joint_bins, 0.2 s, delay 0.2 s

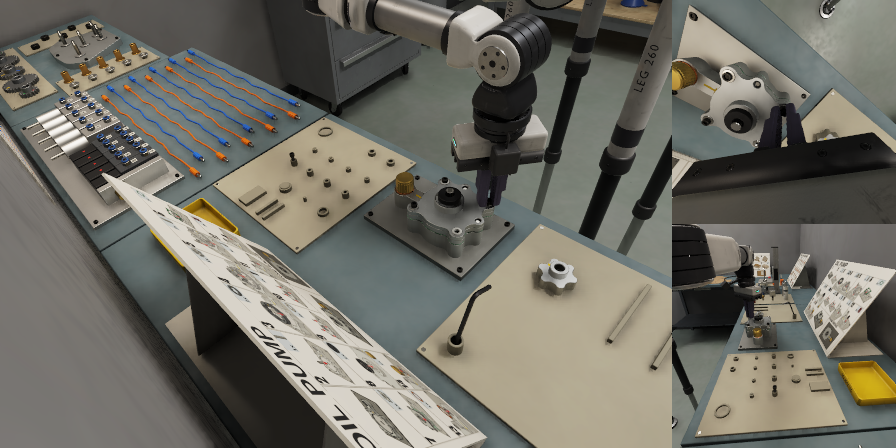R joints 34 94 -89 134 -85 88 -140, 526 192 66, -1 0 -100, -87 49 1, 9. Torso joints 578. Base. Camera 923 521 527, -28 -65 -71, -85 51 -13

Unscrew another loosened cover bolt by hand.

128 128 128 128 128 128 126 14 128 128 128 128
